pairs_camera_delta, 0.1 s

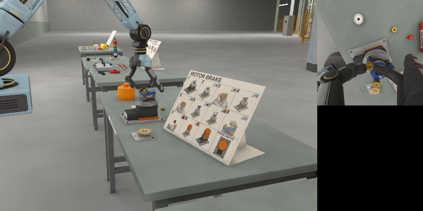R -90 -89 1437, 0 96 28, 100 2 -7, 15, tips 0 -20 158, 30 104 173, 0 18 161, -30 109 170. Base. Camera 472, 0 -96 -28

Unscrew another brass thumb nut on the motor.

position x=+0 y=+0 z=-1 rotation rx=+0.0 ry=-14.4 rz=-4.2 grip=-15 thumb thumb_x=+0 thumb_y=+20 thumb_z=-13 index index_x=+0 index_y=+5 index_z=-3 middle middle_x=+0 middle_y=-32 middle_z=-23 ring ring_x=+0 ring_y=+1 ring_z=+0 | base forward=+0 left=+0 turn_left=+0.0
